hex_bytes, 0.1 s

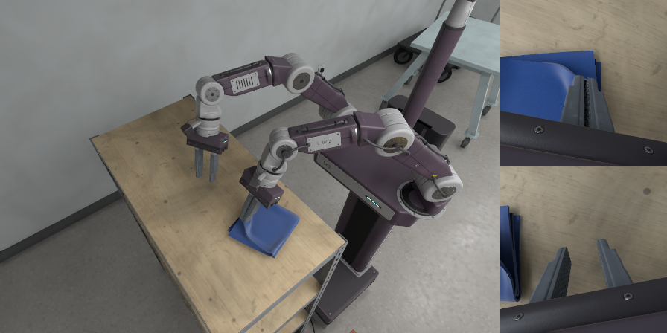R -143 735 592, -12 93 -35, -91 4 41, 35. L -21 771 468, -36 91 -21, -67 -9 74, 3. Camera 2082, -1 76 65, 100 1 0

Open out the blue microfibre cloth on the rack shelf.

84577484B7EF7D3829AE877179974C73E7CE816FFE
